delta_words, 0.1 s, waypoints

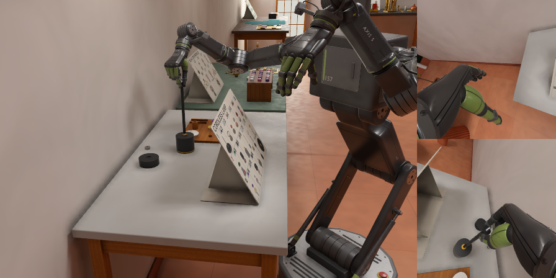R -121 420 1532, 9 99 -13, -55 -6 -84, 1, tips 16 35 124, 16 58 126, 6 45 64, -10 42 57, -22 41 52. L 211 272 950, 0 100 0, 82 0 57, 96, tips 15 12 123, 21 -106 124, 4 -106 125, -13 -107 122, -28 -104 102. Base. Camera 708, -1 40 92, 100 3 0

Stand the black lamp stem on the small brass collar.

R down 3 tipaway 0 close 1t501507498i501493498m500499500r500500500l501499501 L right 0 tipaway 0 B500500500
